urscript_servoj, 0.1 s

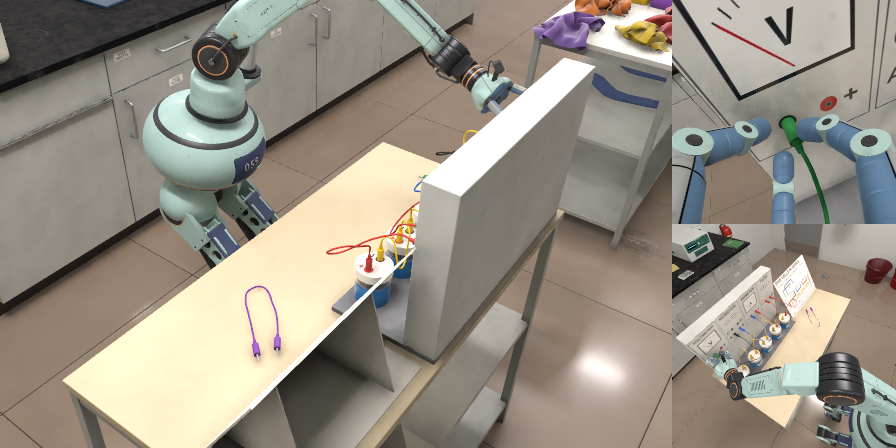R joints -15 32 88 63 -38 90, 737 64 228, 89 -32 -32, -45 -55 -70, 24, tips 0 -20 146, 17 10 146, -18 10 146. Torso joints 205. Base. Camera 994 -1332 984, -36 70 -61, 88 48 2
servoj([-0.2648, 0.5626, 1.5337, 1.1007, -0.6699, 1.5735])
rq_move(211)
set_thumb([0.000, -0.020, 0.146])
set_index([0.017, 0.010, 0.146])
set_middle([-0.018, 0.010, 0.146])
set_torso([0.205])
set_base([0.000, 0.000, 0.0000])

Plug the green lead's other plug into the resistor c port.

servoj([-0.2485, 0.4915, 1.6009, 1.0466, -0.5751, 1.5123])
rq_move(207)
set_thumb([0.000, -0.022, 0.147])
set_index([0.018, 0.011, 0.146])
